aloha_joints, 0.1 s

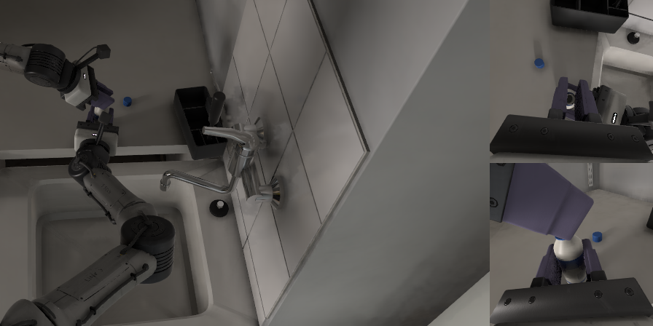R joints 72 -2 -112 71 -40 -41 -52, 605 207 48, 73 69 -3, 69 -73 0, 32. L joints 67 52 -75 106 54 -47 30, 609 204 109, 64 -38 -67, -52 -86 0, 14. Torso joints 385. Base. Camera -37 -562 1239, 54 30 -78, 68 -70 20
[1.161, 0.905, -1.305, 1.857, 0.934, -0.818, 0.521, 0.15, 1.257, -0.036, -1.951, 1.231, -0.702, -0.719, -0.913, 0.34, 0.385, 0.000, 0.000, 0.000]

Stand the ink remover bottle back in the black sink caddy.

[1.161, 0.905, -1.305, 1.859, 0.936, -0.819, 0.522, 0.00, 1.258, -0.036, -1.951, 1.231, -0.702, -0.719, -0.913, 0.60, 0.385, 0.000, 0.000, 0.000]
